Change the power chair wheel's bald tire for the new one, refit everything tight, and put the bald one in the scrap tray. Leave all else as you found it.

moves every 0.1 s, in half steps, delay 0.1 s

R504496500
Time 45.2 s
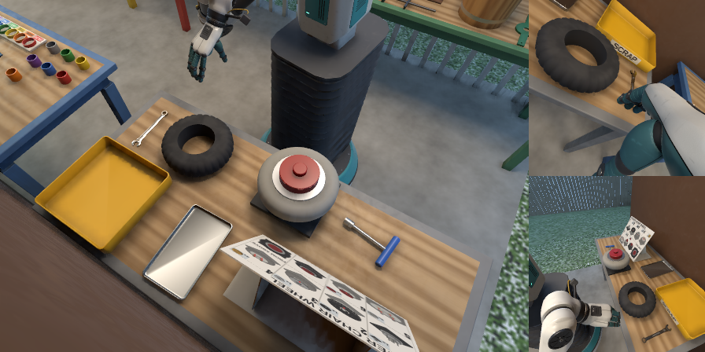C559 R451686462500600500436500423096t515488623i521606624m504606625r487607622l472604602e449692535

R504492500
R502484498e499486506
R502474498e505476507
R504462500500500502500e509464509
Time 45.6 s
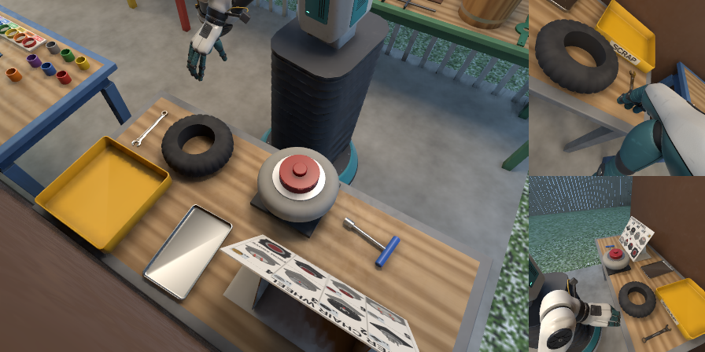C559 R451683462500600500436500423096t515488623i521606624m504606625r487607622l472604602e449690534

R504454500e509458509
R504446500e506452505
R504444498e504452500
R502448498e504452502
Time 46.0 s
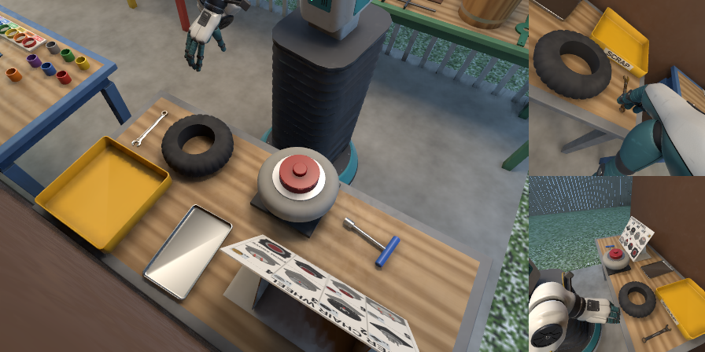C559 R451672462500600499436499423096t515488623i521606624m504606625r487607622l472604602e451680533

R502452498e505454507
R504454500e505456507
R504456500e505456509
R502458498e505458509
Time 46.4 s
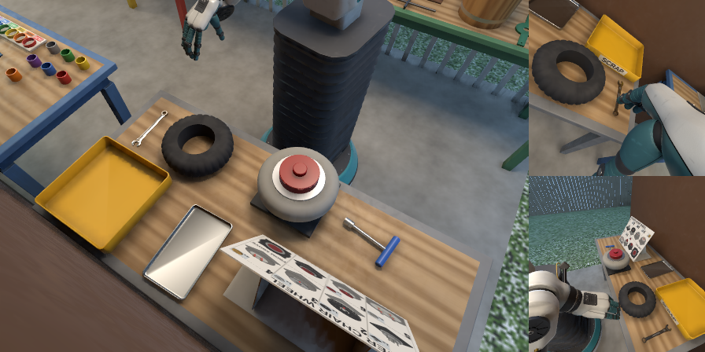C559 R451662463500600499436499423096t515488623i521606624m504606625r487607622l472604602e453671533

R502456498e505458507
R502454498e503456506
R504458498e505456511
R504456498e505456511
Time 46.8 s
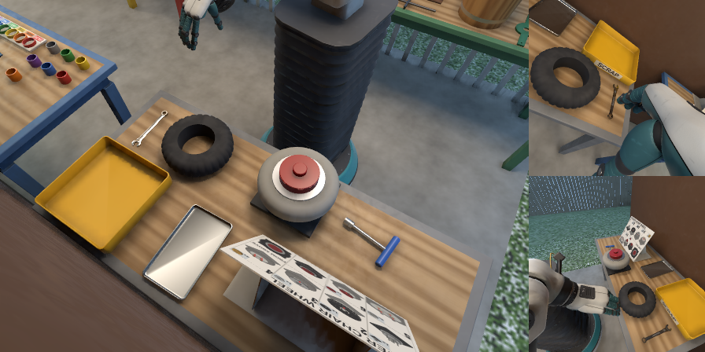C559 R451653462500600499436499423096t515488623i521606624m504606625r487607622l472604602e454662533

R502456498e503454510
R502456498e503454510
R502456498e501454508
R502458498e501456508
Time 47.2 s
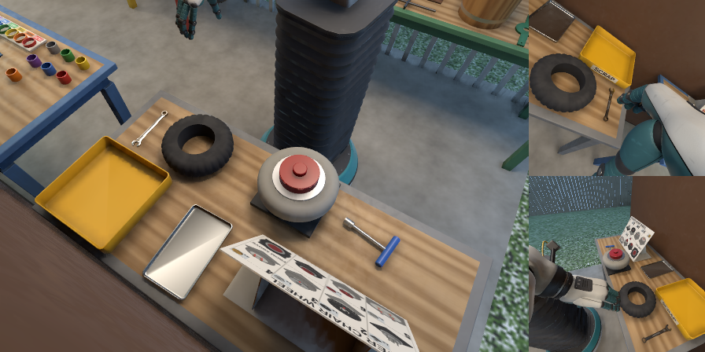C559 R451642462500600499436499423096t515488623i521606624m504606625r487607622l472604602e455653534

R502460498e499458508
R504460498e499458506
R504464498e501460510
R502474498e504466517
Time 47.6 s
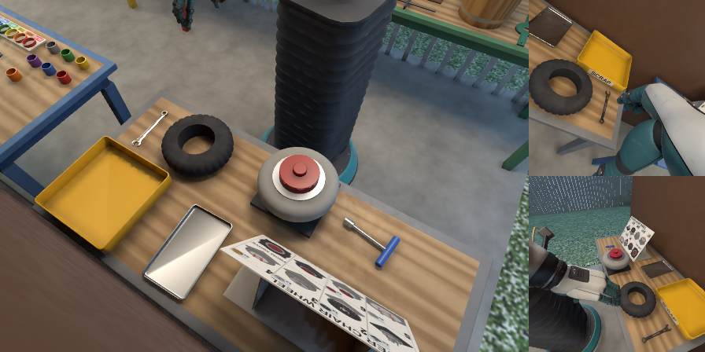C559 R451635462500600499436499423096t515488623i521606624m504606625r487607622l472604602e456645534

R502486498e502478514
hold
hold
hold
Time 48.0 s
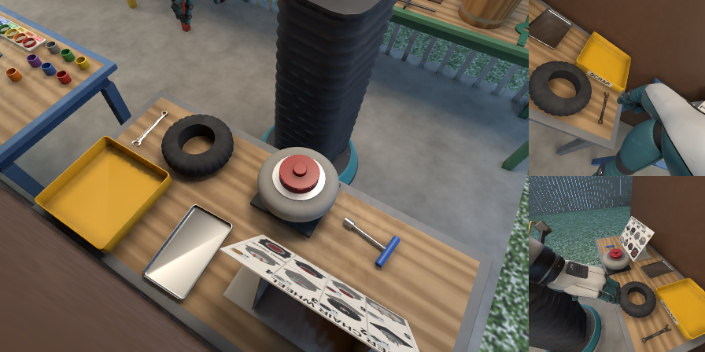C559 R451634462500600500436499423096t515488623i521606624m504606625r487607622l472604602e457642535

R502494498500500500500
hold
hold
R504496496498500498500
R507496495496500496500
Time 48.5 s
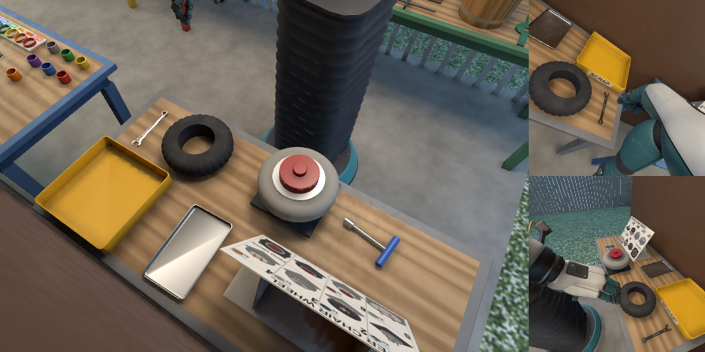C559 R451634462500600499436500423096t515488623i521606624m504606625r487607622l472604602e457642535

R507498491495500493500
R509500487493500493500
R512500483489502489500
R516500480488502485500
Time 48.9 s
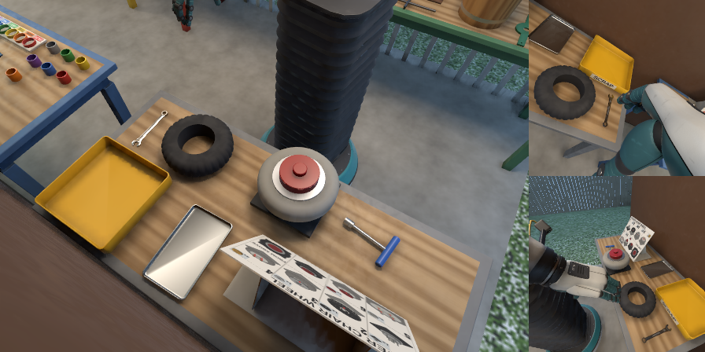C559 R453635460505600495435499424096t515488623i521606624m504606625r487607622l472604602e457643536

R517500478484502482500
R519500476482502478500
R521498474481504474500
R523496472477506469500
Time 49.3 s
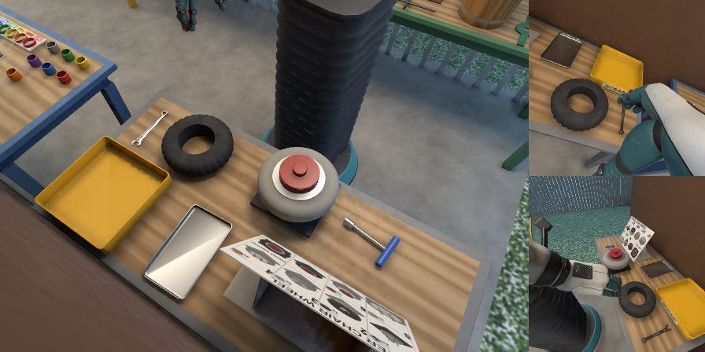C559 R456635455520596483434500425096t515488623i521606624m504606625r487607622l472604602e458644539

R525494473476508465500
R525490473474510461500
R523484472475512455500
R521478472473514449500
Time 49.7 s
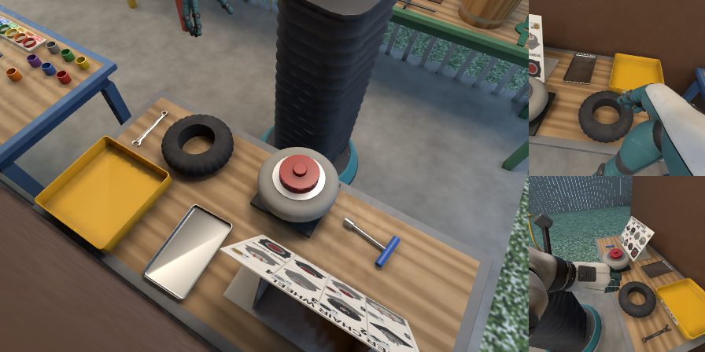C559 R462633448543583464430506429096t515488623i521606624m504606625r487607622l472604602e460644544

R515474473472516445500
R507470475473520439500
R496464477473522435500
R486458482471526430500
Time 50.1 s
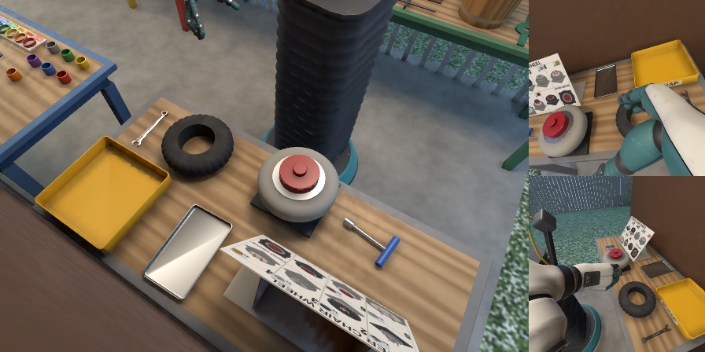C559 R465625442568543441428526436096t515488623i521606624m504606625r487607622l472604602e462645549

R471458487472528424500
R455458491473530421500
R436462497473534417500
R419468505473538415500
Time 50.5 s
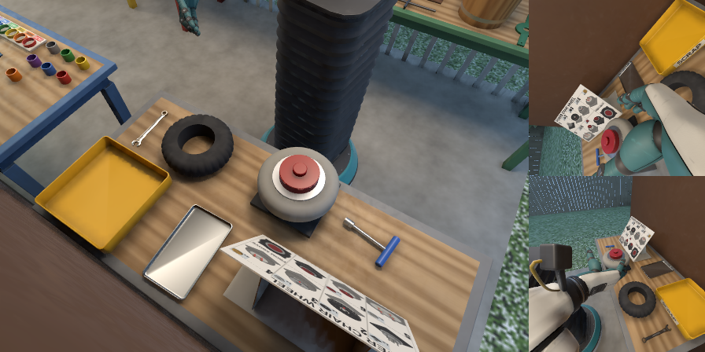C559 R454615439561489422438555444096t515488623i521606624m504606625r487607622l472604602e464644556

R402478515471540412500
R386486526469542412500
R379494535467544412500
R376496545465544414500
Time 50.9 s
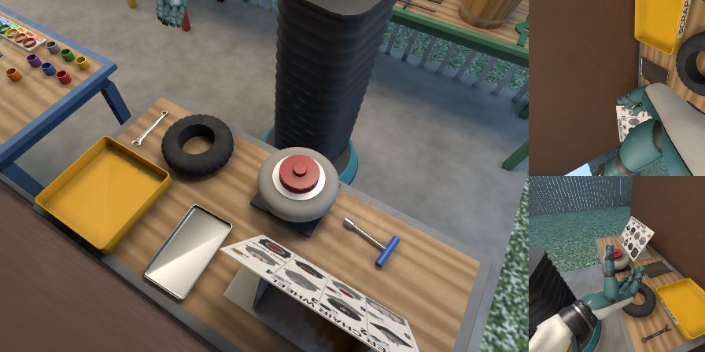C559 R432610443521449417461574445096t515488623i521606624m504606625r487607622l472604602e467643563

R379494555461544415500
R391490560454542421500
R400486563448542424500
R414484565445540430500
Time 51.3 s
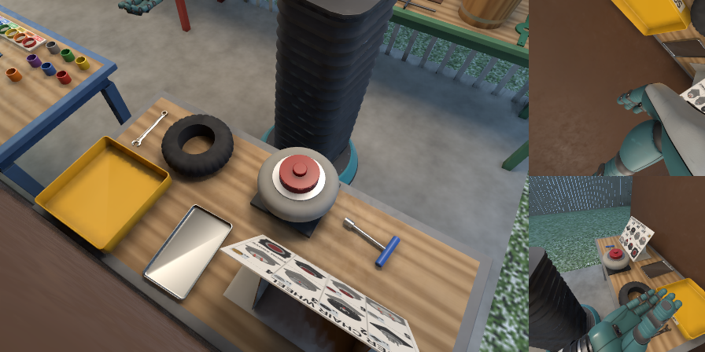C559 R401608459452433444491567427096t515488623i521606624m504606625r487607622l472604602e468643567

R426486566443538433500
R437496563443534435500
R443506562441532437500
R449514561439534437500
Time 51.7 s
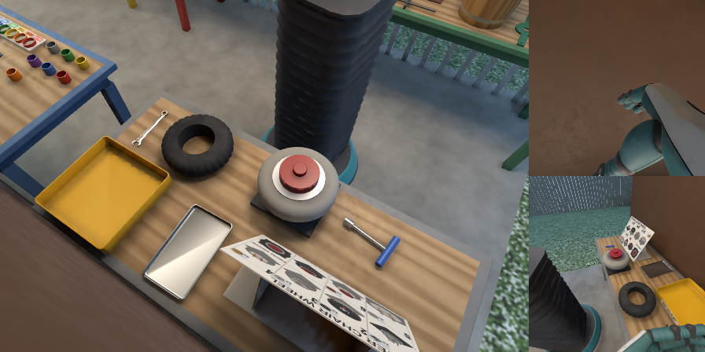C559 R385609474416449482495539408096t515488623i521606624m504606625r487607622l472604602e468643567

R453528557437534435500
R458540550435532432500
R463552544433532432500
R472560535435532432500
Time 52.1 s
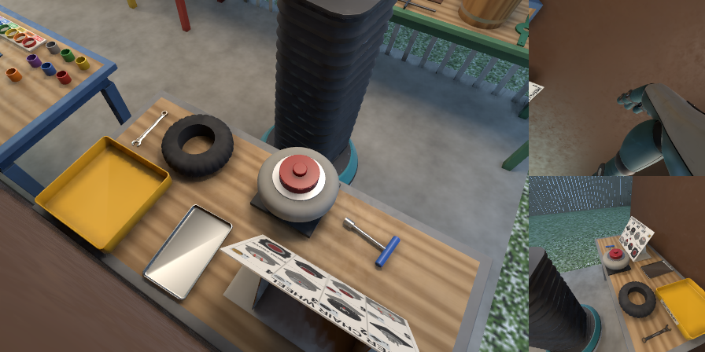C559 R374619488402498519481498402096t515488623i521606624m504606625r487607622l472604602e468645562

R481564524437532433500
R492564513439532435500
R502562504444532440500
R510556497450530444500
